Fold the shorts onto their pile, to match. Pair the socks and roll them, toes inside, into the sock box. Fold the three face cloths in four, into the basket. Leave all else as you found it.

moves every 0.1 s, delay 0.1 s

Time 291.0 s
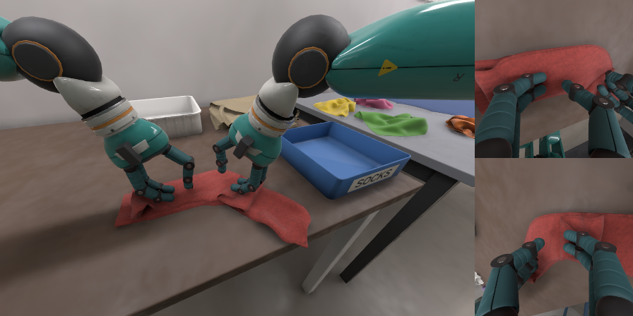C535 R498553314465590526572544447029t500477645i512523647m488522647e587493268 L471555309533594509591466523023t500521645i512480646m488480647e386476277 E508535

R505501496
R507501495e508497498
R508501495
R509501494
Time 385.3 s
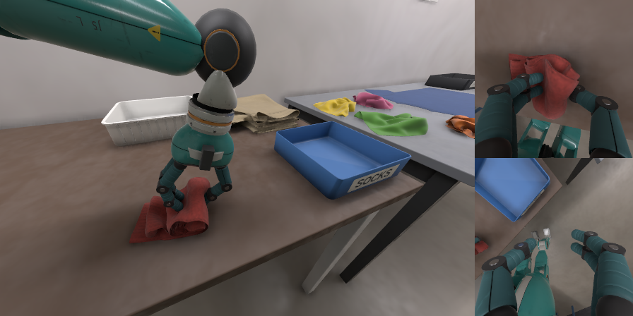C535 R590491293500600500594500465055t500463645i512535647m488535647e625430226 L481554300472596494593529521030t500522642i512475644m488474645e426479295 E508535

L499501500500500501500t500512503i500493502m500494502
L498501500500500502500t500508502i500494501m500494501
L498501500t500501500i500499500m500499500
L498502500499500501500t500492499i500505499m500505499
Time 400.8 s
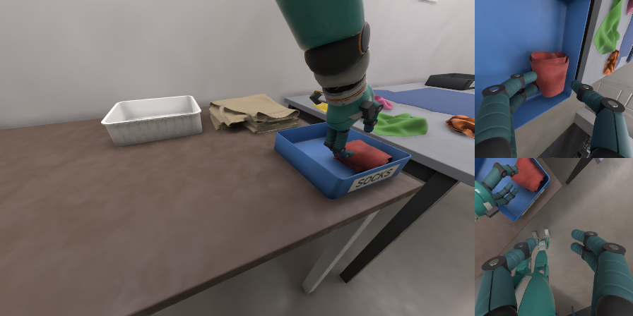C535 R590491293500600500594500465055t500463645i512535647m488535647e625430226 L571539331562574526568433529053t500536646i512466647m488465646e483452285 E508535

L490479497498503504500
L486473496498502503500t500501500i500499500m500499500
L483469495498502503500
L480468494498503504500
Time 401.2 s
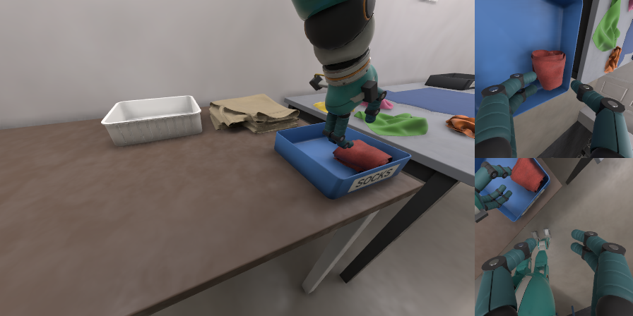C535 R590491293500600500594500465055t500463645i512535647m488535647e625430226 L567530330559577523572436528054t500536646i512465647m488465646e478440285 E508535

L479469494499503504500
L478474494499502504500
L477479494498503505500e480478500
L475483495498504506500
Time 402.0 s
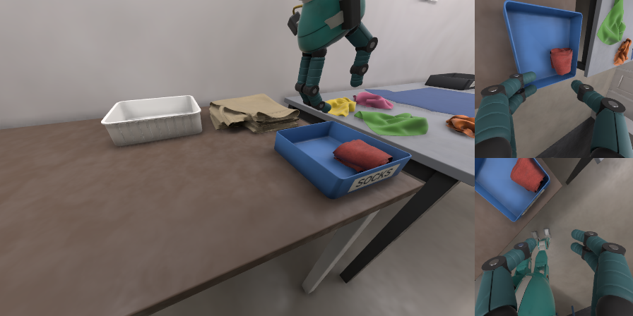C535 R590491293500600500594500465055t500463645i512535647m488535647e625430226 L544511325549586514583449521055t500536646i512465646m488465646e460420284 E508535

L460488497498505507500
L458488498498505506500
L456488498499504506500
L456488497499504506500
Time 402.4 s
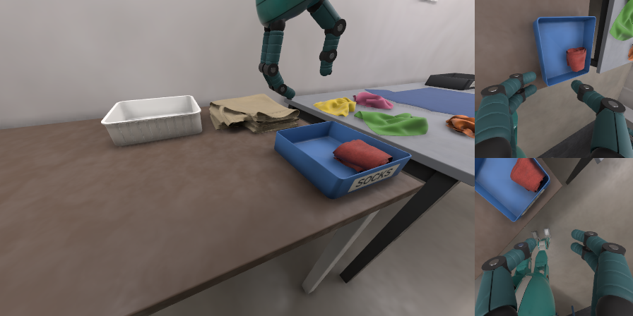C535 R590491293500600500594500465055t500463645i512535647m488535647e625430226 L526505324542590509589457516055t500536646i512465646m488465646e447413282 E508535

L455489497498505507500e472488492
L454490497498505507500
L455491497498505506500e466495494
L455492497498505506500e461502497
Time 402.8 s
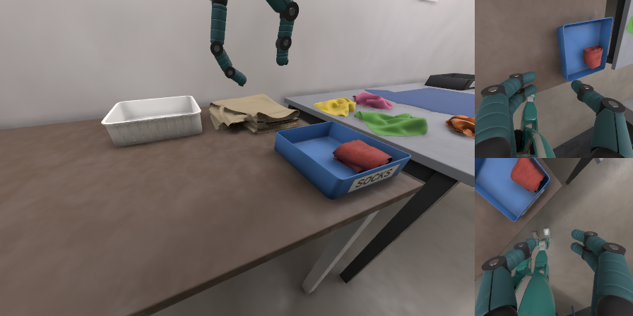C535 R590491293500600500594500465055t500463645i512535647m488535647e625431226 L506501323534594506593466510055t500536646i512465646m488465646e433410279 E508535

L455492497499504506500e462504496
L456491497499504507500e463504493
L458493495499505507500e470504493
L459495495499505506500e470505492
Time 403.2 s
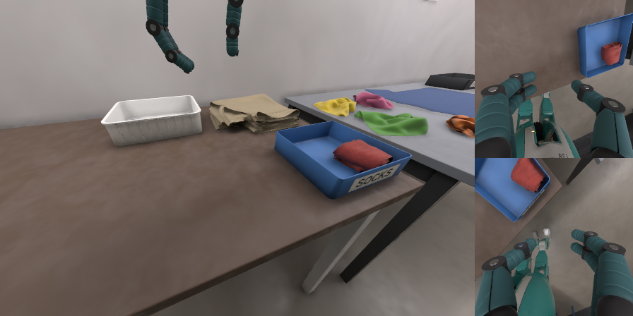C535 R590491293500600500594500465055t500463645i512535647m488535647e625430226 L486498322525597502597475504055t500536646i512465646m488465646e417411277 E508535

L459495494499504506500e469505490
L457495494499504505500e468506488
L455494492500504505500e465508485
L452493491500503505500e464509482
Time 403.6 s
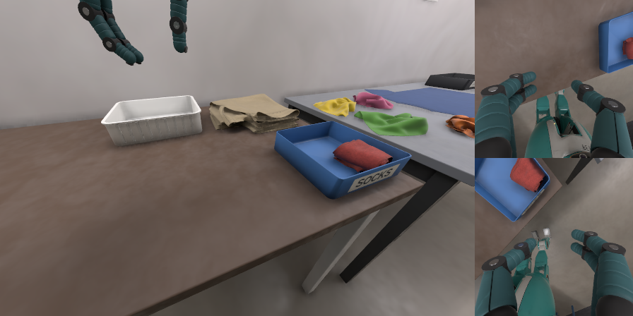C535 R590491293500600500594500465055t500463645i512535647m488535647e625430226 L468495319518598500598482498055t500536646i512465646m488465646e402414271 E508535

L451496491500503505500e465511481
L452495491500504505500e467514481
L454495491500504505500e471510479
L458496492500504505500e477507480
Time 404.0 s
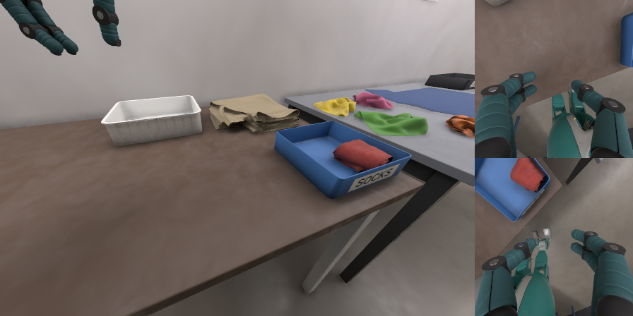C535 R590491293500600500594500465055t500463645i512535647m488535647e625430226 L446493316511599500599489493055t500536646i512465646m488465646e387419262 E508535

L463497493500503505500
L470498494500503505500
L478498496500504505500e490507493
L486498497500503505500e495506498
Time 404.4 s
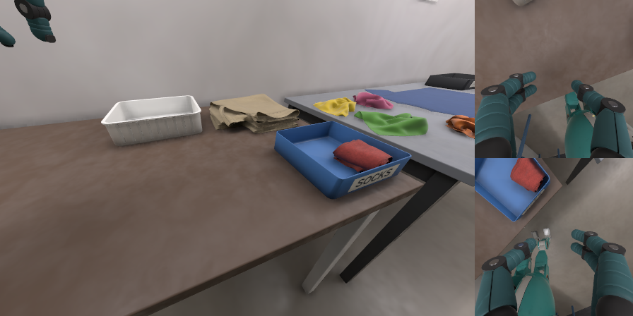C535 R590491293500600500594500465055t500463645i512535647m488535647e625430226 L431492313504600500599496488055t500536646i512465646m488465646e380422256 E508535

L494499499500502503500e498503500
L499500500
hold
hold
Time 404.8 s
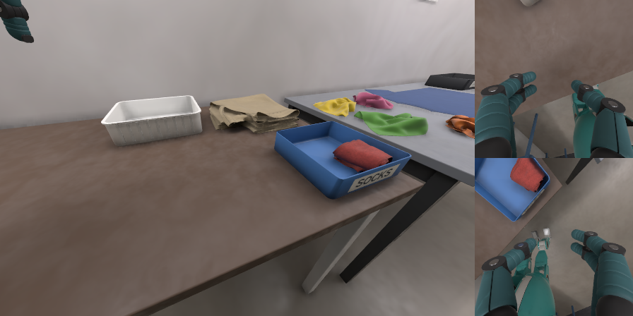C535 R590491293500600500594500465055t500463645i512535647m488535647e625430226 L428491313500600500599500485055t500536646i512465646m488465646e379423256 E508535

B500501500
B500502501
B499505502
B499507503
B498509504
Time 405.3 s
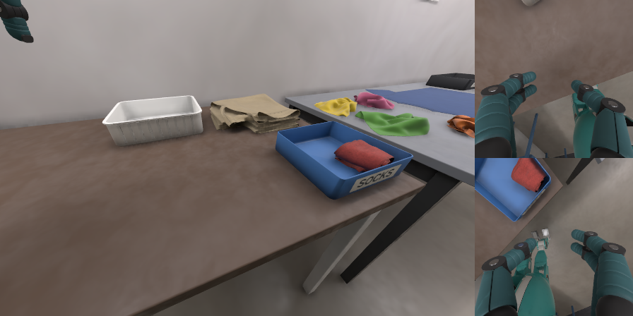C535 R590491293500600500594500465055t500463645i512535647m488535647e624430226 L428491313500600500599500485055t500536646i512465646m488465646e379423256 E508535

B498511505
B498514506
B497517507
B497518509
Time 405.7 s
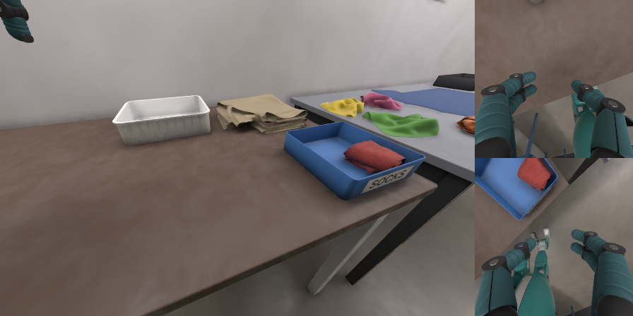C535 R590491293500600500594500465055t500463645i512535647m488535647e624430226 L428491313500600500599500485055t500536646i512465646m488465646e378423256 E508535

B497520510
B496522510
B495524511
B495526512
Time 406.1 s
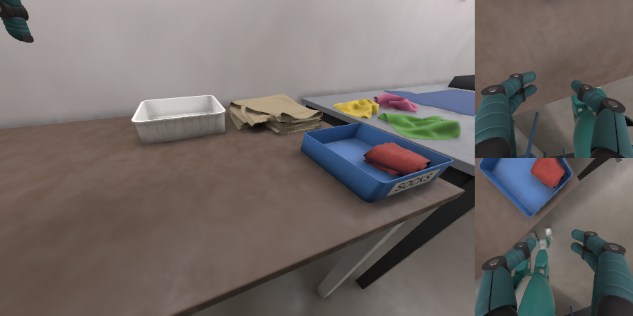C535 R590491293500600500594500465055t500463645i512535647m488535647e623430226 L428491313500600500599500485055t500536646i512465646m488465646e378423256 E508535

B496528513
B495530513
B495531514
B494532515
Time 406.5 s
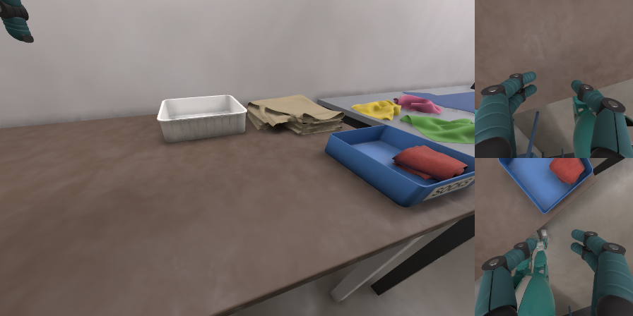C535 R590491293500600500594500465055t500463645i512535647m488535647e623430227 L428491313500600500599500485055t500536646i512465646m488465646e377423255 E508535

B494534516
B494536516
B494536516
B493537517
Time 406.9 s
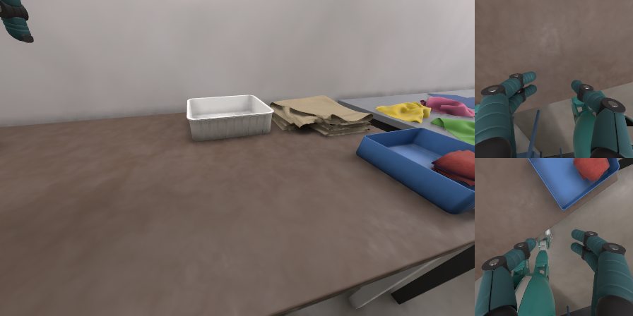C535 R590491293500600500594500465055t500463645i512535647m488535647e623430227 L428491313500600500599500485055t500536646i512465646m488465646e377423256 E508535

B493538518
B493539518
B493539518
B493540518
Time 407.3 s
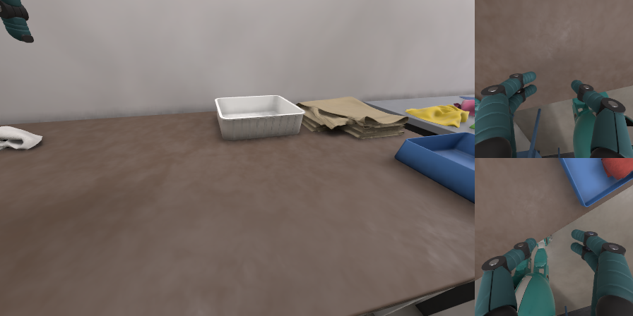C535 R590491293500600500594500465055t500463645i512535647m488535647e623430227 L428491313500600500599500485055t500536646i512465646m488465646e377423255 E508535

B493540518
B493541519
B493541519
B493540519
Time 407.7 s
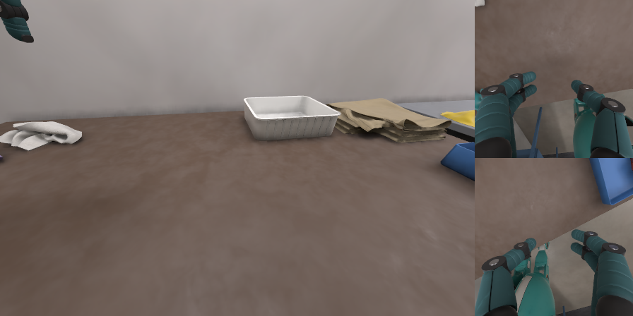C535 R590491293500600500594500465055t500463645i512535647m488535647e623430227 L428491313500600500599500485055t500536646i512465646m488465646e377423255 E508535

B492540518
B493539518
B493540518
B493539518
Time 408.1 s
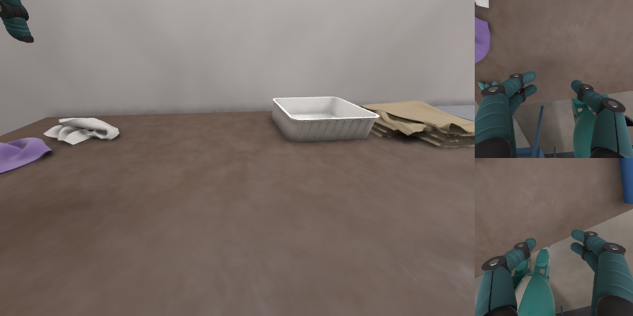C534 R590491293500600500594500465055t500463645i512535647m488535647e623430227 L428491313500600500599500485055t500536646i512465646m488465646e377423255 E508535

B493538517
B493537517
B494536517
B494535516
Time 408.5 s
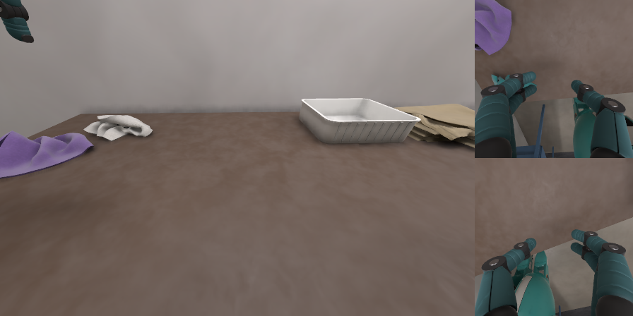C535 R590491293500600500594500465055t500463645i512535647m488535647e623430227 L428491313501600500599500485055t500536646i512465646m488465646e377423256 E508535

B494534515
B494532515
B495530514
B495529513
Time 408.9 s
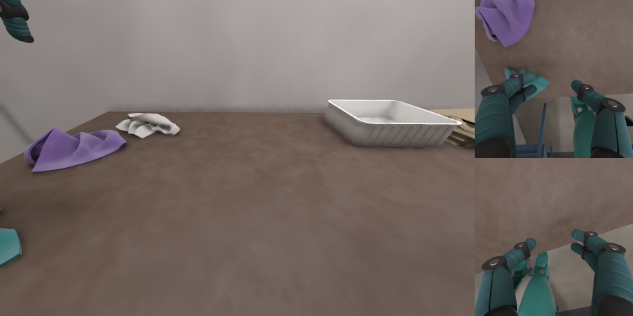C535 R590491293500600500594500465055t500463645i512535647m488535647e623430227 L428491313501600500599500485055t500536646i512465646m488465646e378423256 E508535

B495527512
B496526512
B496524511
B496522510
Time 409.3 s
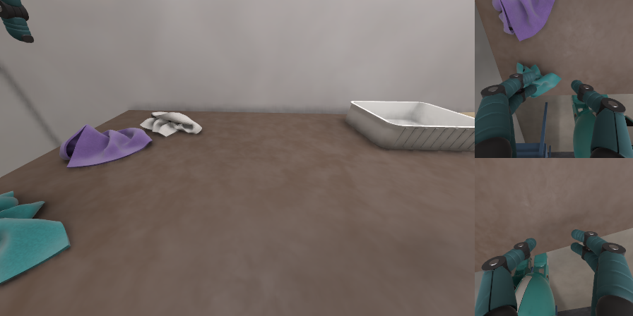C535 R590491293500600500594500465055t500463645i512535647m488535647e624430227 L428491313501600500599500485055t500536646i512465646m488465646e378423256 E508535

B497519509
B497517508
B497515507
B498513506
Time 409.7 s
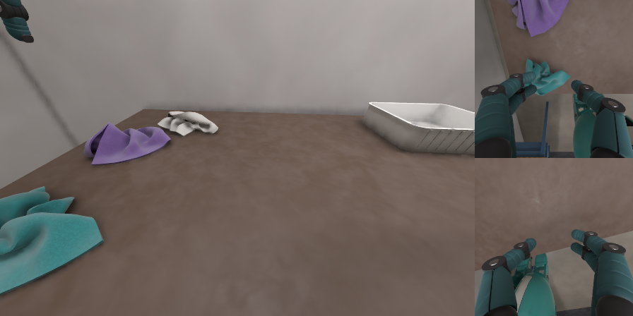C535 R590491293500600500594500465055t500463645i512535647m488535647e624430226 L428491313501600500599500485055t500536646i512465646m488465646e379423256 E508535

B498511505
B499509504
B499506503
B499504502
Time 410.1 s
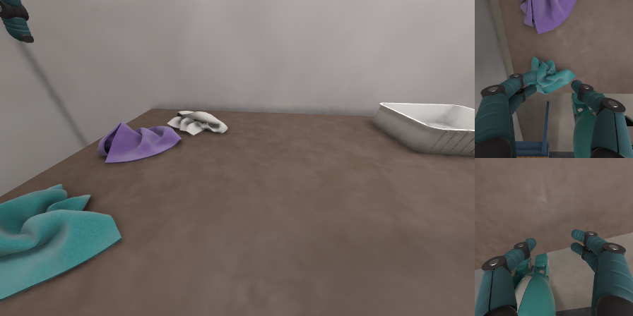C535 R590491293500600500594500465055t500463645i512535647m488535647e625430226 L428491313501600500599500485055t500536646i512465646m488465646e379423256 E508535

hold
hold
hold
hold
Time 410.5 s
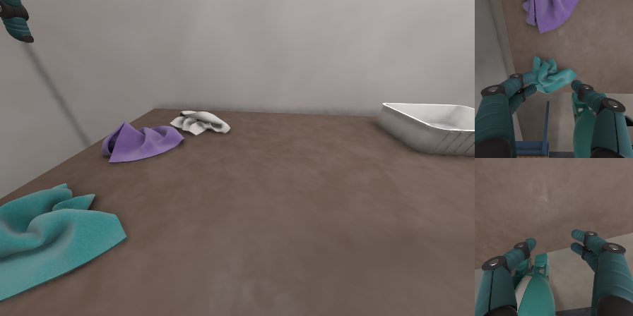C535 R590491293500600500594500465055t500463645i512535647m488535647e625430226 L428491313500600500599500485055t500536646i512465646m488465646e379423256 E508535

hold
hold
E508495
E530483
E554468
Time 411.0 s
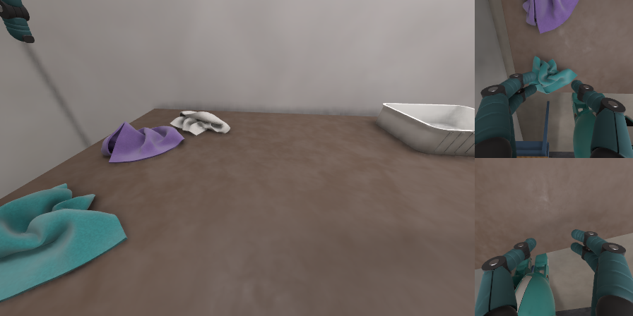C534 R591492291500600500593500463055t500463645i512535647m488535647e625431224 L430491314500600500599500484055t500536646i512465646m488465646e380423258 E509534

E566461
E557467
hold
hold
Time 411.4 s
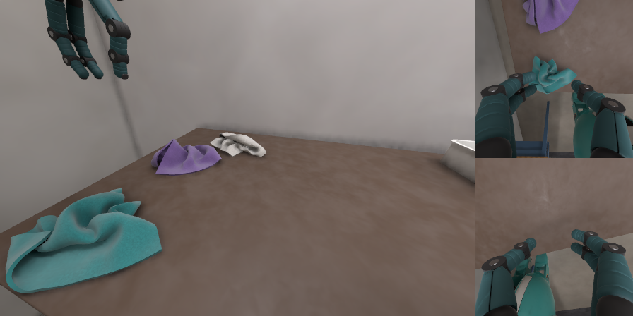C526 R604495266500600500581500442055t500463645i512535647m488535647e620434192 L453495327501600500592500460055t500536646i512465646m488465646e391426285 E523526

hold
hold
hold
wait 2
L501504497500504500500i500501500m500501500
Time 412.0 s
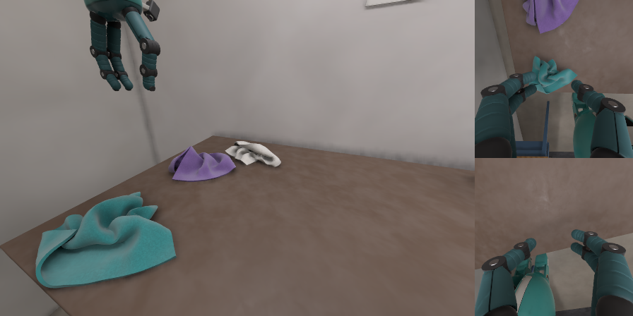C525 R605495262500600500579500439055t500463645i512535647m488535647e619434188 L456495328501600500590500457055t500536646i512465646m488465646e393427289 E525525

L502510494500509500500t500499500i500501500m500500501
L504517490501510501500t500496499i500503500m500503500
L505524485501510501500t500497500
L507530481500511501500t500494499i500504499m500505499
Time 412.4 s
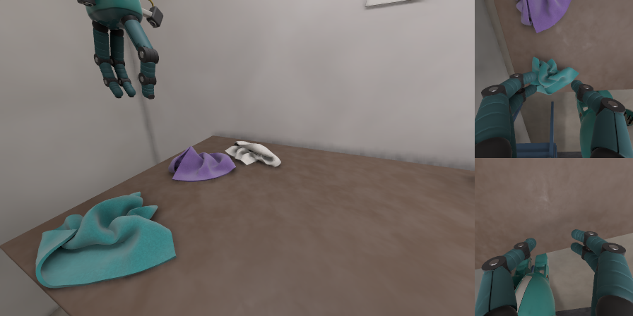C525 R605495262500600500579500439055t500463645i512535647m488535647e619434188 L457501325500600501585501447052t500535645i512466647m488466647e393428290 E525525

L507534479500511500500t500499500i500502500m500502500
L508537477500510500500t500496500i500503500m500504500e507504508
L508539475500510500500t500500501m500501500e511504510
L509539476501510500500t500497500i500502500m500503500e512505512
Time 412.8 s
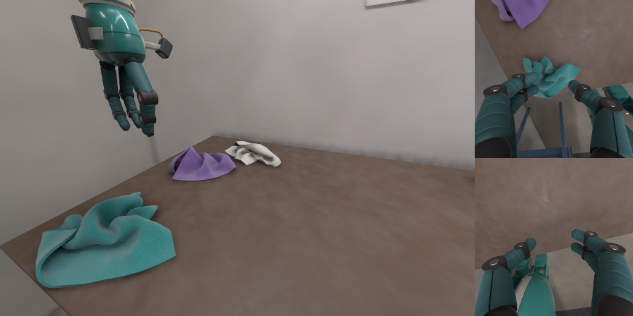C525 R605495262500600500579500439055t500463645i512535647m488535647e619434188 L461516316499600501575502434045t500531645i512469646m488469646e396430294 E525525

L508538477501510500500t500499500m500501500
L507535479500510500500t500496499i500502500m500503500e513513515
L506532482500510500500t500500501i500500501m500499500e512517515
L506529484500509500500t500501500i500501500m500501500
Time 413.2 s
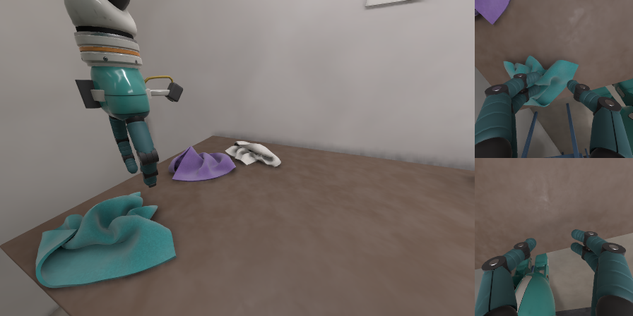C525 R605495262500600500579500439055t500463645i512535647m488535647e619434188 L464532306498600503564503423040t500529645i512471646m488471646e402435300 E525525

L506527485501507500500t500500501
L505528485500506500500t500500499
L505528486500505500500t500499500
L505525488501505500500i500501500m500501500
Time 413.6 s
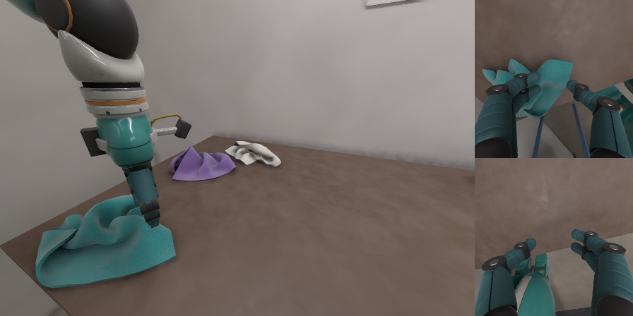C525 R605495262500600500579500439055t500463645i512535647m488535647e619434188 L466545300498600503556504417040t500529645i512471646m488472646e410441306 E525525

L504522489501506500500i500499500m500499500
L503516492500506500500t500497500i500503500m500503500
L502511495500505500500t500499500i500502500m500501500
L501505498501503500500t500497499m500502500e506501502
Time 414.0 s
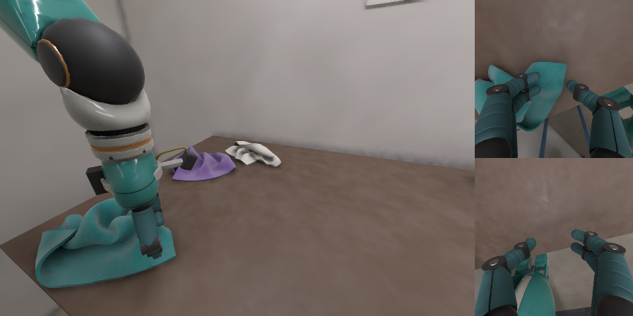C525 R605495262500600500579500439055t500463645i512535647m488535647e619434188 L468553296498600504548505413038t500528645i512472646m488473646e415446309 E525525

L500502499t500501500m500500501
hold
hold
L499504501m500500499
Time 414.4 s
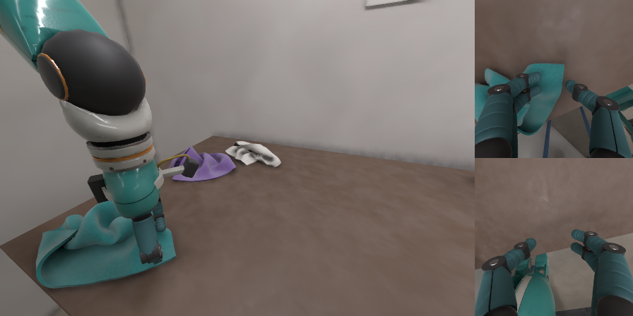C525 R605495262500600500579500439055t500463645i512535647m488535647e619434188 L468554296498600505547506412037t500527645i512473646m488473647e416446309 E525525

L499507501500501500500m500500499
L500509501
L500510501
L500510501500501500500
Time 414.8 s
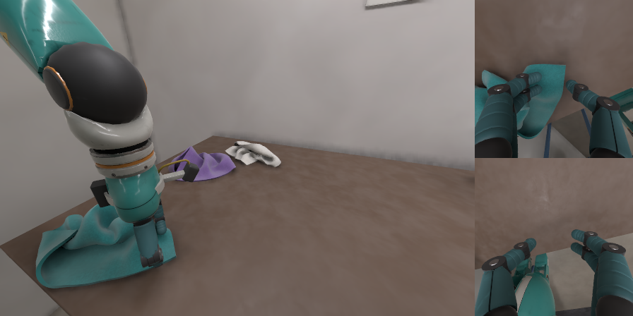C525 R605495262500600500579500439055t500463645i512535647m488535647e619434188 L468558296498600505546506411037t500528645i512473646m488473646e417449310 E525525

L500509501
L500507500
L500505500
L500503500
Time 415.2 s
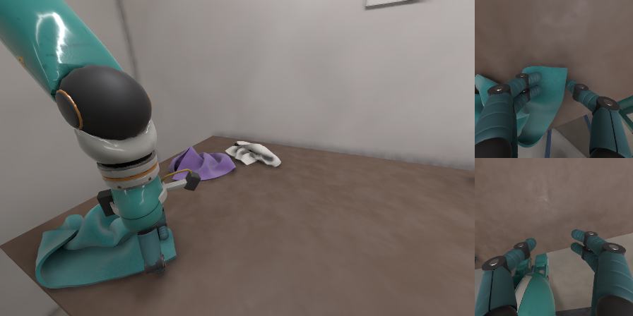C525 R605495262500600500579500439055t500463645i512535647m488535647e619434188 L468561296498600505545506411038t500528645i512473646m488473646e418451311 E525525

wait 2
Li500500501m500500501
Lt500498501i500502501m500503501
L500502501t500493498i500505499m500505499
L499503503t500485495i500512497m500512497
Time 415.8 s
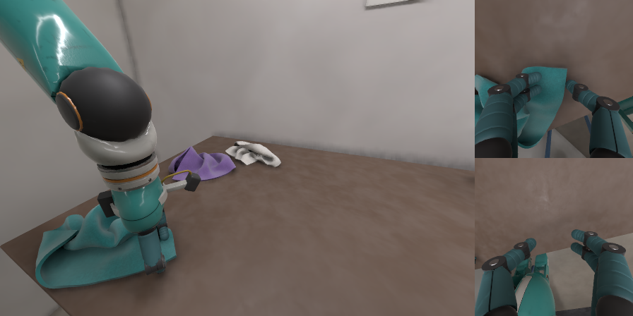C525 R605495262500600500579500439055t500463645i512535647m488535647e619434188 L468561296498600505545506411035t500526645i512474647m488474647e418451311 E525525

L498503503t500477491i500519494m500518494
L498502502t500480492m500516495
L499501502t500486495i500513496m500513496
L499500503t500493499i500508499m500508499
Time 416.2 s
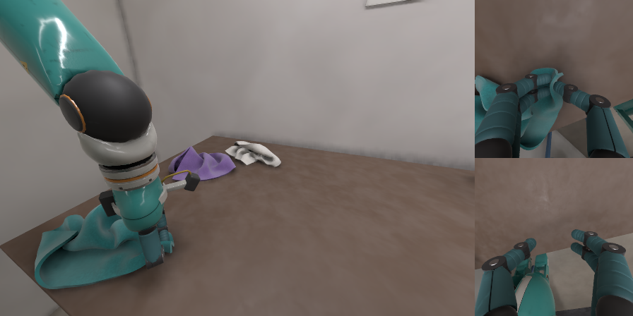C525 R605495262500600500579500439055t500463645i512535647m488535647e619434188 L467562297498600505545506411001t500507639i512489642m488489642e417452311 E525525

L499500503t500494499i500507499m500506499
L498500503t500492497i500508498m500508498
L498500503t500491497i500509498m500509498
L499501503t500490496i500510497m500510497
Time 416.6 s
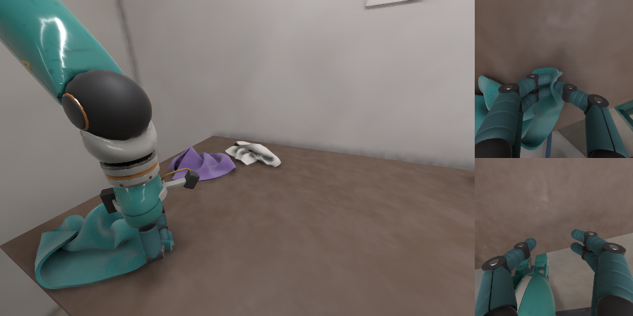C525 R605495262500600500579500439055t500463645i512535647m488535647e619434188 L467561299498600505545506411001t500507641i512489644m488490644e416451311 E525525

L499501502t500488495i500511496m500511496
L499501502t500487494i500512495m500512495
L498501503
L498501503t500487494i500513495
